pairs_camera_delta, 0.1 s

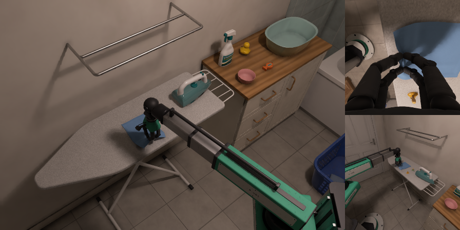R -109 112 1726, -3 64 76, -58 -64 51, 0, tips 18 -6 147, 18 9 147, -18 7 147, -18 -4 147. Camera 1487, 3 -64 -76

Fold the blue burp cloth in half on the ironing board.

position x=+1 y=-18 z=-21 thumb thumb_x=+0 thumb_y=+33 thumb_z=-24 index index_x=+0 index_y=-46 index_z=-36 middle middle_x=+0 middle_y=-44 middle_z=-36 ring ring_x=+0 ring_y=+43 ring_z=-37
